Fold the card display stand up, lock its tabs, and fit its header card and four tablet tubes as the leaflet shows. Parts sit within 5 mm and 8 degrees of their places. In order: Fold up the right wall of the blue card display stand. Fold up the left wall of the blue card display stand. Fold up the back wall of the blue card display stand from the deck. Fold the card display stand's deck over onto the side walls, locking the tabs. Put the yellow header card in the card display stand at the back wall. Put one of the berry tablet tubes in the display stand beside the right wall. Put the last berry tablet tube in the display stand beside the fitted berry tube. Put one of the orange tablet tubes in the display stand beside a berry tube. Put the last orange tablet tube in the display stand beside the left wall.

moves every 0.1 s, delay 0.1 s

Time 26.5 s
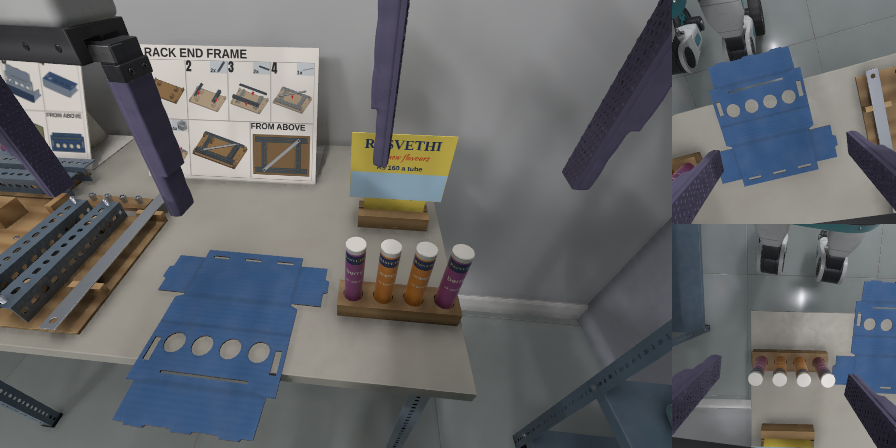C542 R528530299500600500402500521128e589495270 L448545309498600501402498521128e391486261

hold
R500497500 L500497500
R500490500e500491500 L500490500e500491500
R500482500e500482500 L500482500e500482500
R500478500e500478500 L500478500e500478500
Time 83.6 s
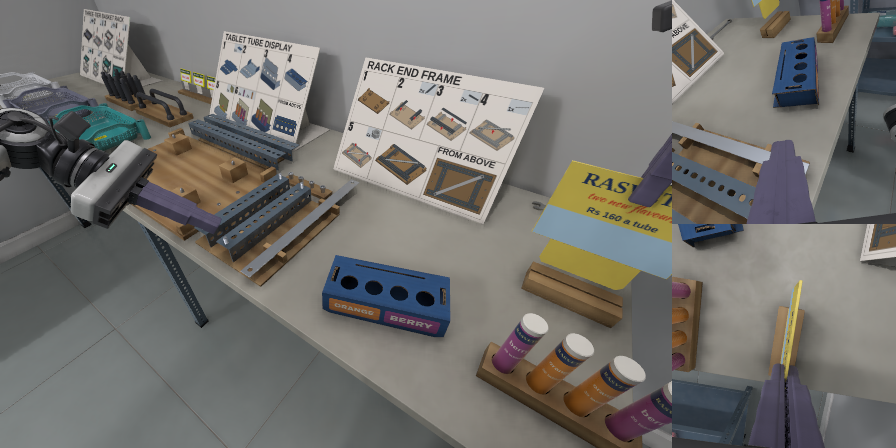C542 R599561335499600497554503584001e613517266 L452585342582558499492509401000e374544271

R447500504500493499500e483491512
R447500504500494500500e480489512
R447498503500494500500e478490513
R447499503500493499500
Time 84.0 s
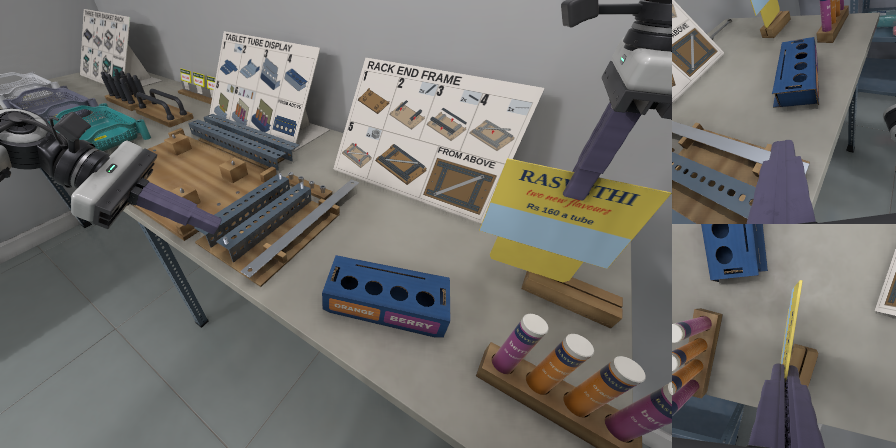C542 R578561336501600498546502589001e606513270 L452585342582558499492509401000e374544271

R447499504501493499500
R447499504500493500500
R447499504500493500500
R447500504500493499500e463495514
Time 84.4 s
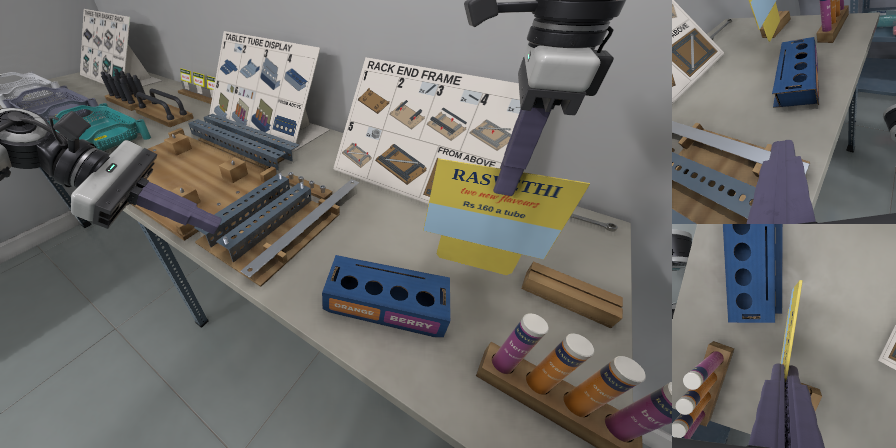C542 R555560337502600498537501593001e594511277 L452585342582558499492509401000e374544271

R448501503501494499500
R451500503501494500500
R456500502500495500500
R471503501500497500500
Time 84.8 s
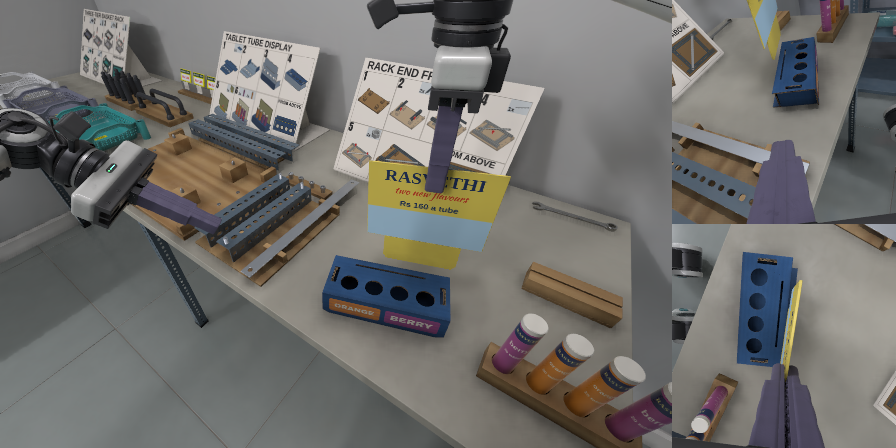C542 R532560338504600498527500596001e577510282 L452585342582558499492509401000e374544271

R486505501501498500500
R496505501
R499505500
hold
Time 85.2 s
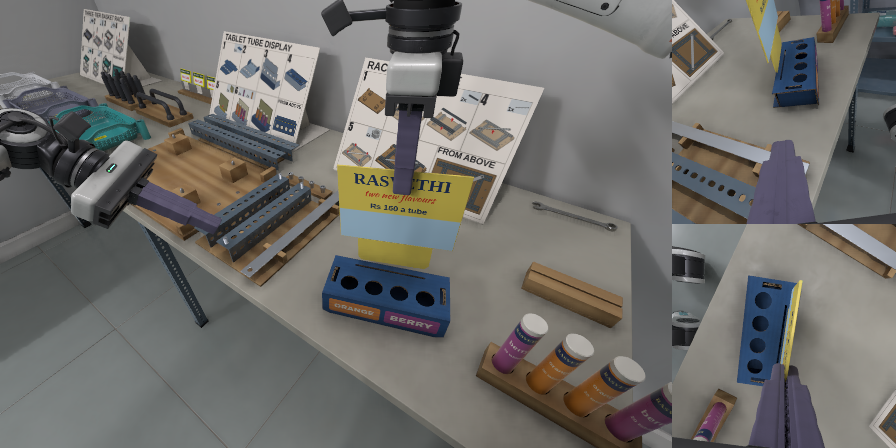C542 R524562338505600499524500597001e571511284 L452585342582558499492509401000e374544271

R500501500
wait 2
R500501499
R501503497
R502504496
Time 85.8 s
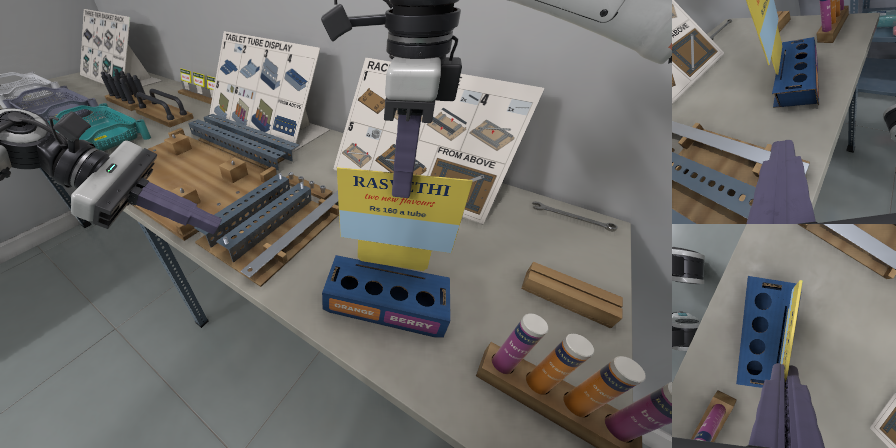C542 R524563338504600499524500597001e571512284 L452585342582558499492509401000e374544271

R502504497500501501500
R501504498
R500504499499500500500
R500504501
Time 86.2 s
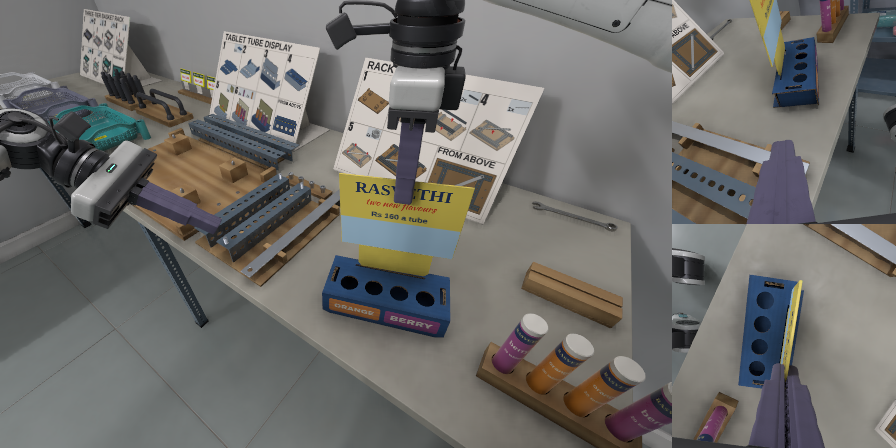C542 R524565337504600499525500597001e574513284 L452585342582558499492509401000e374544271

R499503501
R498502501
R498502501501500501500
R501502500501500502500
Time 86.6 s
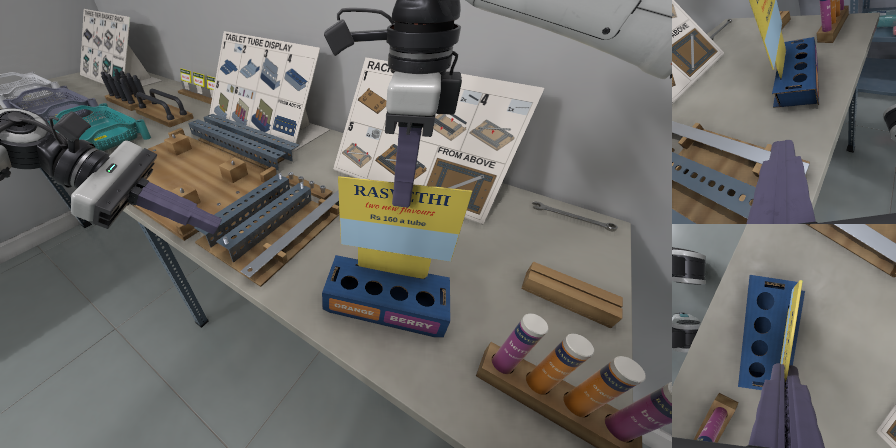C542 R524566337504600498524501597001e573513284 L452585342582558499492509401000e374544271

R504502499501500503500
R504502499501500503500
hold
hold
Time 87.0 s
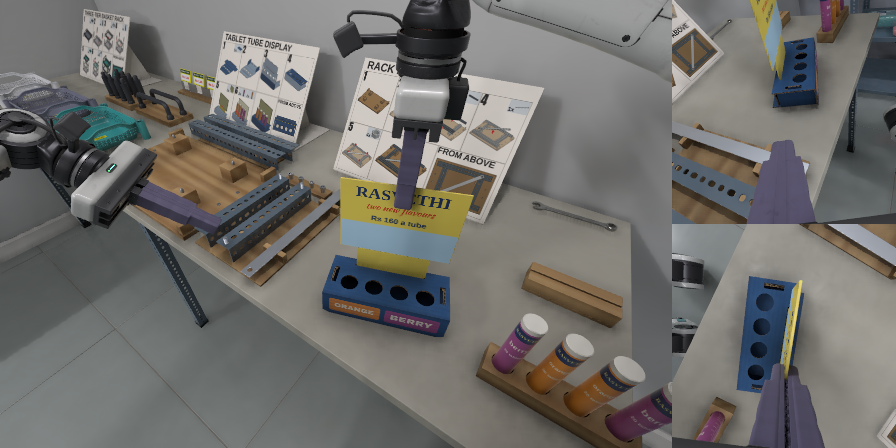C542 R525567337500600500524500597001e577514284 L452585342582558499492509401000e374544271

R500505499e502499499
R501511498e504501499
R500517498501500500500
R499520497501500500500
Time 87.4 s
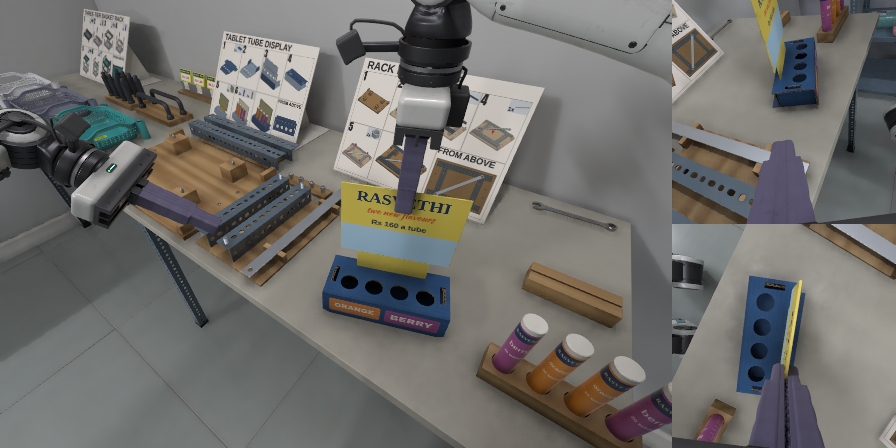C542 R525570336500600500525500597001e579515284 L452584342582558499492509401000e374544271

R500517498501500500500
R500512499501500500500
R500508499
R500505500
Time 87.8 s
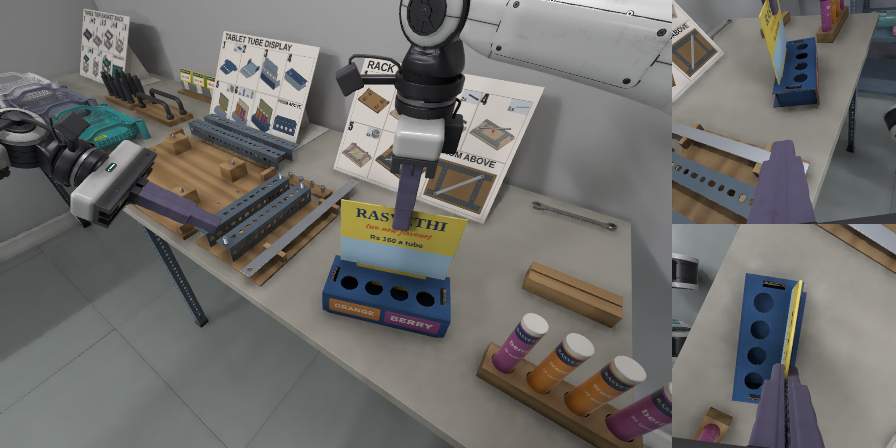C542 R525576336500600502524498597001e581517284 L452584342582558499492509401000e374544271

R500503500
hold
hold
R500501500500500500523
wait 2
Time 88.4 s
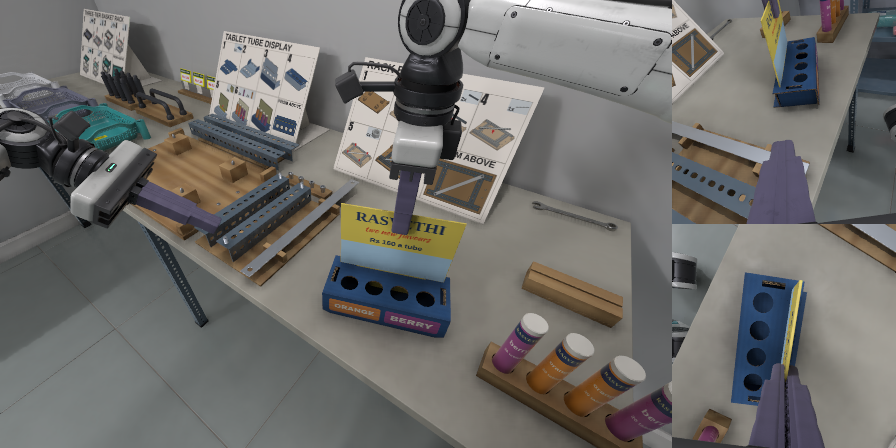C542 R525578335500600502524498597001e582518284 L452584342582558499492509401000e374544271

hold
hold
hold
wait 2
R500493500
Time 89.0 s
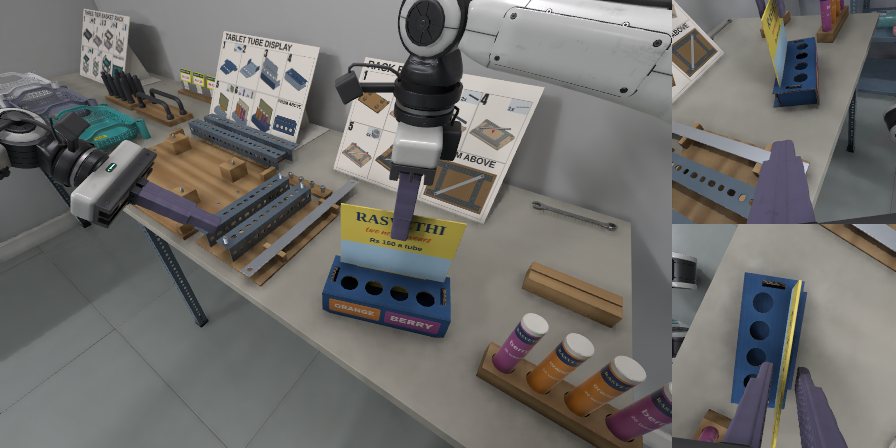C542 R525578335500600502524498597024e582518284 L452584342582558499492509401000e374544271

R501484499
R507475494500502500500
R514471487500504500507
R524480476499507500500e529486484
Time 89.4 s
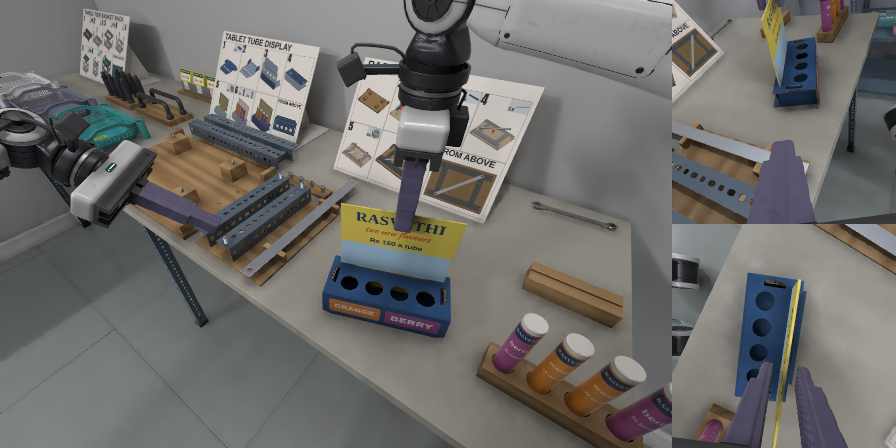C542 R527570334500600502526498596024e585514282 L452584342582558499492509401000e374544271

R532492466499509500513
R536500463499510500500
R536503463499510500508e542498473
R534506465498509500500e536483465
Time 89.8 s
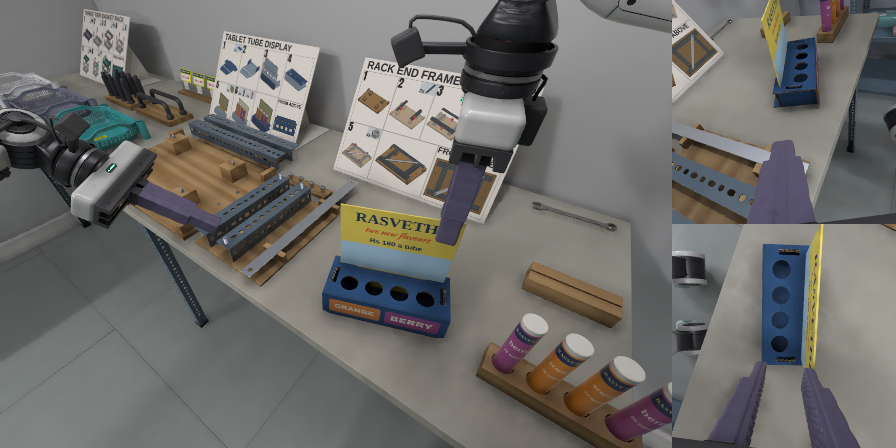C542 R541567320500600502539498592045e603511271 L452585342582558498492509401000e374544271

R533510466498509500509e527466457
R531516468498509500500e519461455
R529520470498509501504e513467458
R523518476499507500500e508478469
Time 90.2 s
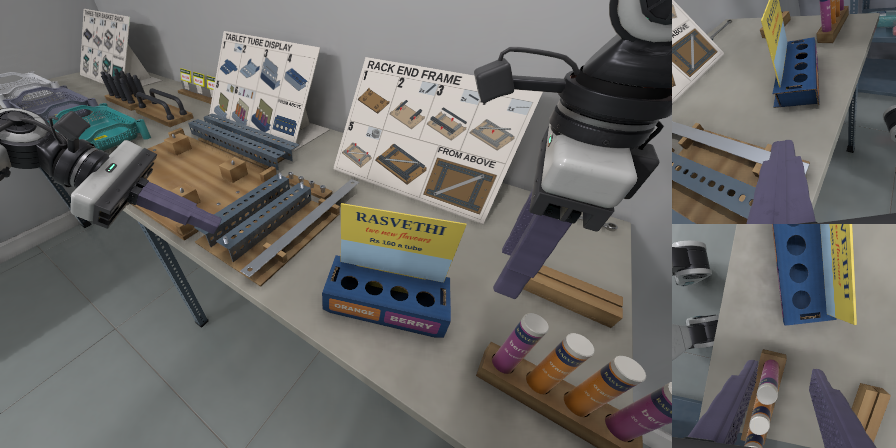C542 R556572306500600501551499586058e613497253 L452585342582557499492509401000e374544271

R514512484499504500500e503488481
R507506492499502500500e501494491
hold
hold
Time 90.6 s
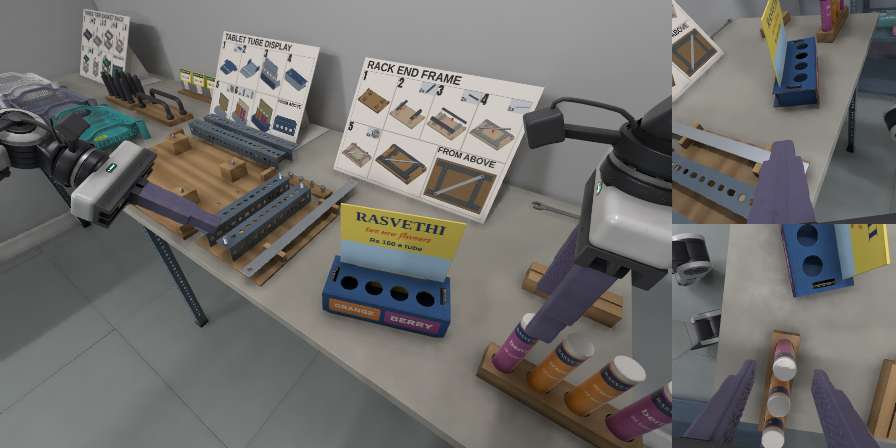C542 R561577300499600500556500583058e614493248 L452585342582558498492509401000e374544271

hold
R500506500500500500496
R500513500500500500486e497499503
R500521500e493495504
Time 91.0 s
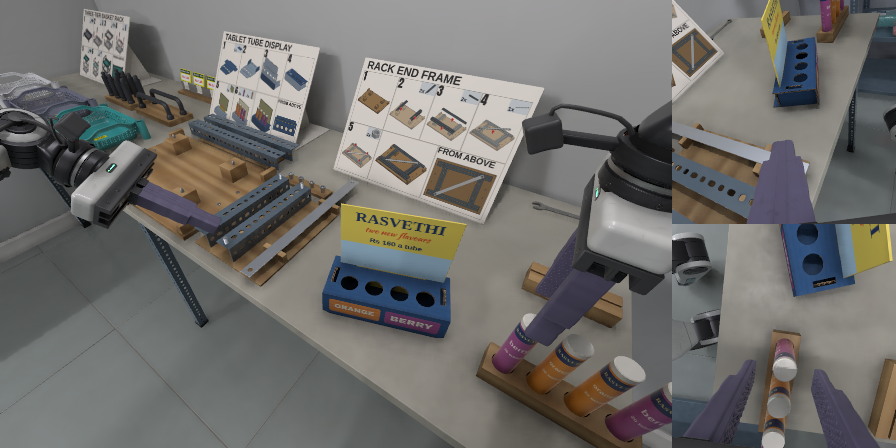C542 R561579300499600500556501583058e614494248 L452585342582558499492509401000e374544271

R499525500500500500482e491495506
R500522500e493497505
R501515500e496498504
R501507500
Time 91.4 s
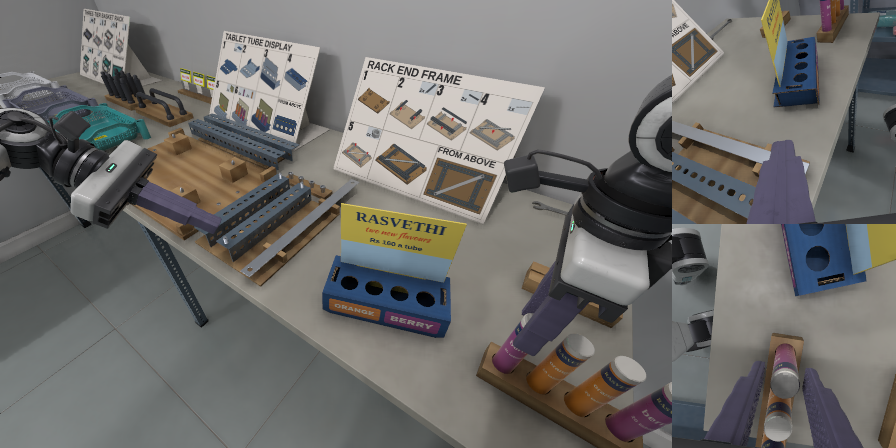C542 R561588300500600499556501583040e611492250 L452584342582558499492509401000e374544271

hold
hold
R500500500500500500460
hold
hold
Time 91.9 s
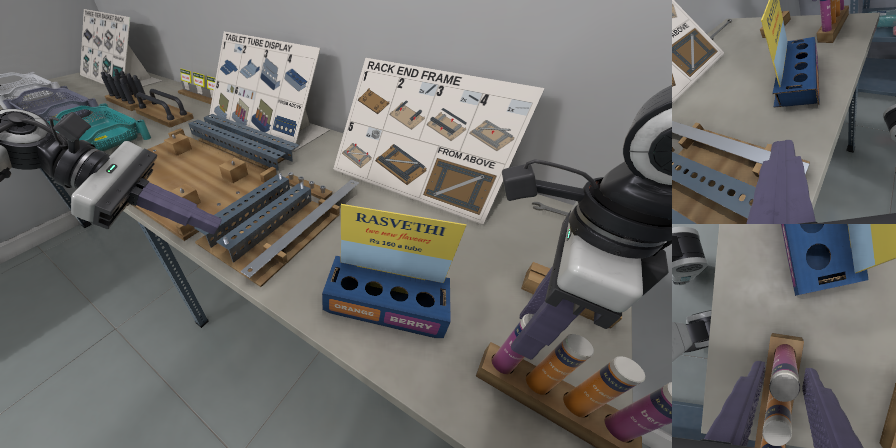C542 R561590300500600499556501583040e611492251 L452585342582558499492509401000e374544271

hold
hold
hold
R500493500
R500484501
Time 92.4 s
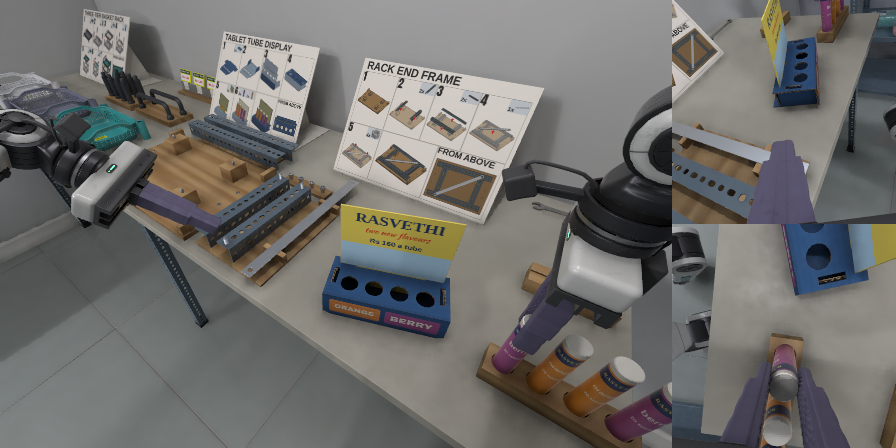C542 R561590300500600499556501583026e611492251 L452585342582558499492509401000e374544271

R499470501
R496462502501499499500
R485468511503494498500
R474480521504489498500
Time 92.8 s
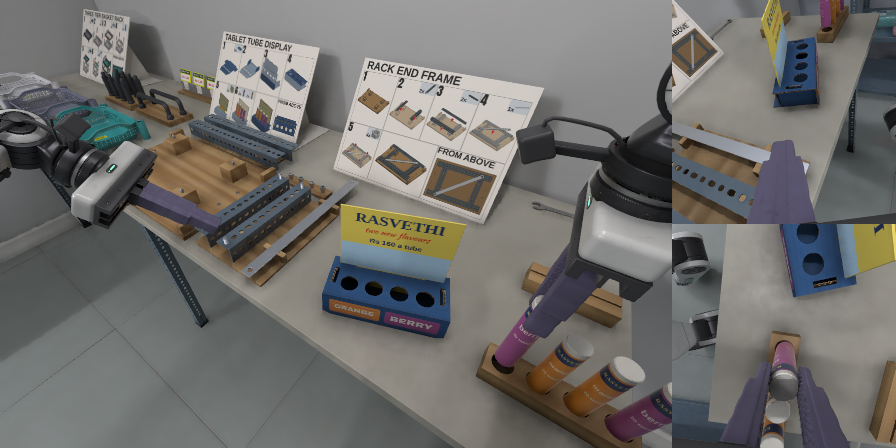C542 R561578300500600500556500583026e610489247 L452585342582558499492509401000e374544271

R466492527505486498500e471492522
R463498529506485498500
R463500528507485497500
R466502526507486498500
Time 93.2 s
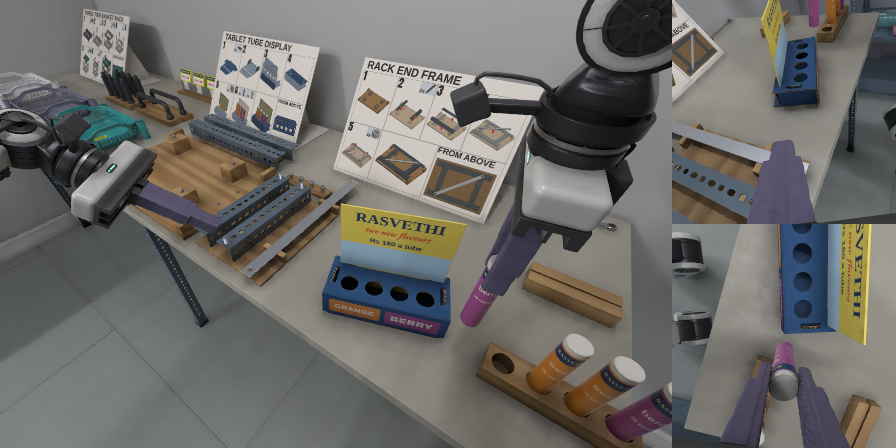C542 R547573311503600507539492592026e598486256 L452585342582558499492509401000e374544271

R478507519505490499500
R490510510
R498507504501499500500
R500502501
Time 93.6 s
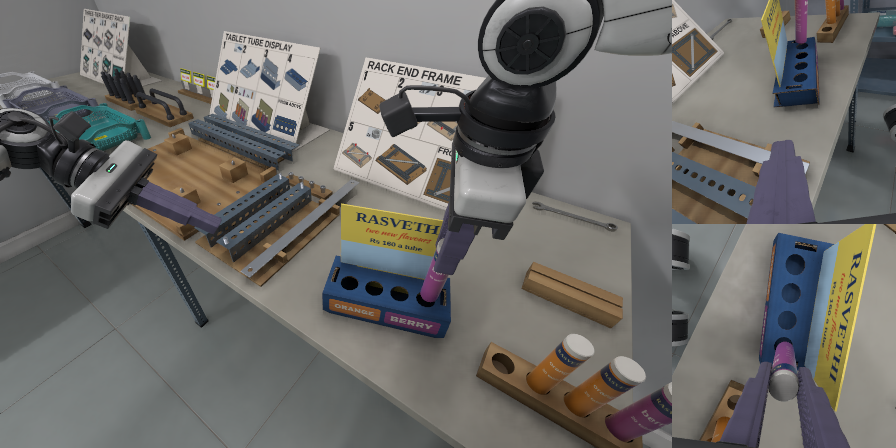C542 R536575318504599514524485596026e590487263 L452585342582558499492509401000e374544271

hold
hold
R499503499
R498507498
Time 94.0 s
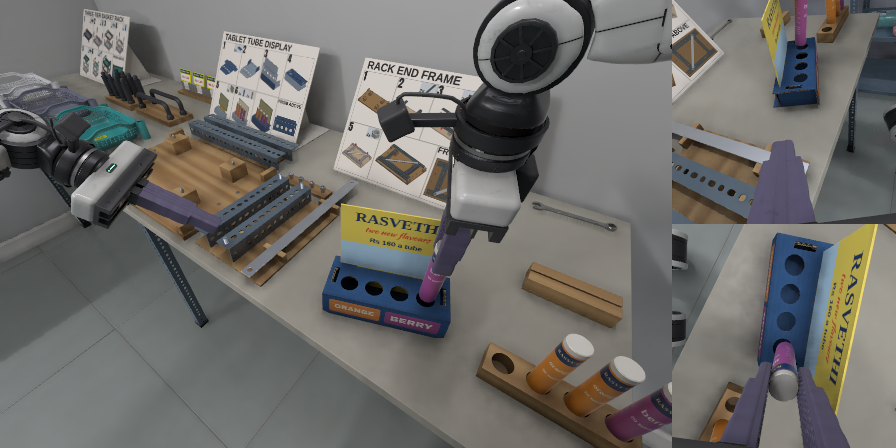C542 R536576319504599515524485596026e590487263 L452585342582558499492509401000e374544271

R498507498
R499505498
R500504498
R501504499499500501500
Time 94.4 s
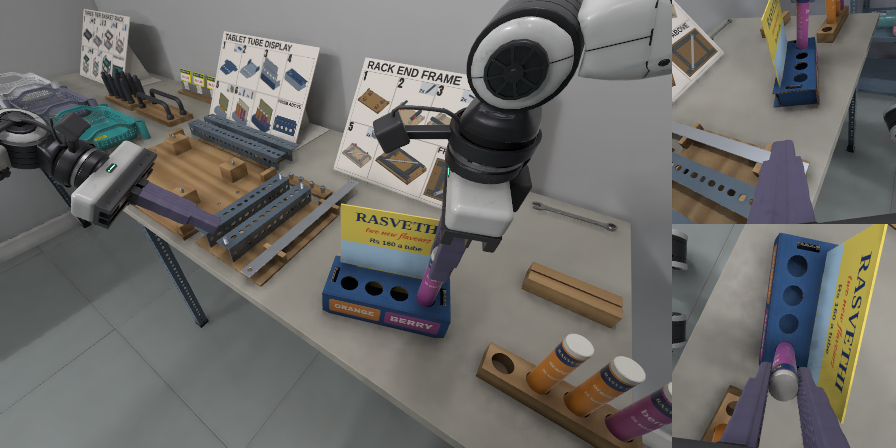C542 R536579318504599515524484596026e590488264 L452585342582558499492509401000e374544271

hold
hold
hold
hold
hold
